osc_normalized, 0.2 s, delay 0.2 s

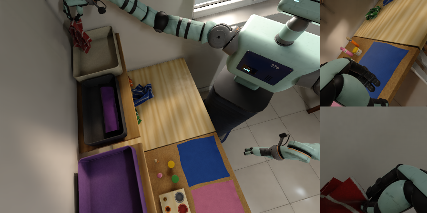R 431 -786 558, 44 -38 -81, 62 -53 58, 0, tips 13 27 104, 19 39 104, 3 40 106. L 357 198 142, 0 0 -100, -58 82 0, 24, tips 12 -21 105, 18 -58 106, 3 -58 106. Base. Camera 669 -94 955, -28 -29 -92, -59 80 -7

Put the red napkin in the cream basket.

[0.005, -0.013, -0.063, 0.010, 0.012, 0.000, 1.00, 0.000, 0.000, 0.000, 0.000, 0.000, 0.000, 0.000, 0.000, 0.000, 0.000, 0.000, 0.000, 0.000, 0.000, 0.000, 0.41, 0.000, 0.000, 0.000, 0.000, 0.000, 0.000, 0.000, 0.000, 0.000, 0.000, 0.000, 0.000]
